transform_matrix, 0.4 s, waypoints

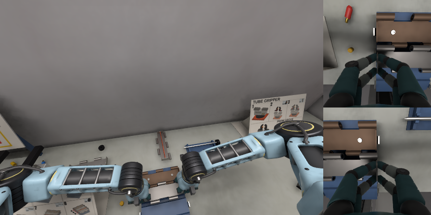R 277 -144 100, 0 -1 -100, 1 -100 1, 0, tips 19 -7 130, 19 6 130, -19 6 130, -19 -7 130. L 275 54 101, 0 0 -100, 1 -100 0, 0, tips 19 7 130, 19 -6 131, -19 -6 131, -19 7 131. Base. Camera 137 -15 710, 74 -12 -66, -16 -99 0
right matrix: 1.000 0.008 0.000 0.277 0.008 -1.000 -0.006 -0.144 -0.001 0.006 -1.000 0.100; gripper: 0.000; thumb: 0.019 -0.007 0.130; index: 0.019 0.006 0.130; middle: -0.019 0.006 0.130; ring: -0.019 -0.007 0.130
left matrix: 1.000 0.007 -0.004 0.275 0.007 -1.000 -0.004 0.054 -0.004 0.004 -1.000 0.101; gripper: 0.000; thumb: 0.019 0.007 0.130; index: 0.019 -0.006 0.131; middle: -0.019 -0.006 0.131; ring: -0.019 0.007 0.131
base: 0.000 0.000 0.000

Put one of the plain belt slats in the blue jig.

right matrix: 1.000 0.008 -0.004 0.278 0.008 -1.000 -0.023 -0.143 -0.005 0.023 -1.000 0.091; thumb: 0.019 0.015 0.118; index: 0.019 -0.024 0.110; middle: -0.019 -0.024 0.109; ring: -0.019 0.025 0.109
left matrix: 1.000 0.007 0.001 0.275 0.007 -1.000 -0.023 0.056 0.001 0.023 -1.000 0.089; thumb: 0.019 -0.013 0.118; index: 0.019 0.025 0.108; middle: -0.019 0.025 0.108; ring: -0.019 -0.025 0.109
